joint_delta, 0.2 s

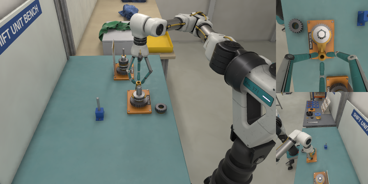R joints 101 108 -82 140 99 -98 80, 309 -472 104, 3 2 -100, 68 -73 1, 30, tips 0 -20 198, 18 12 199, -19 11 199. Torso joints 304. Base. Camera 577 373 723, -24 -75 -62, -95 30 0

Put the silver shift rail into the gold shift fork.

R516459556474553446525519t500491501i509504500m492504500
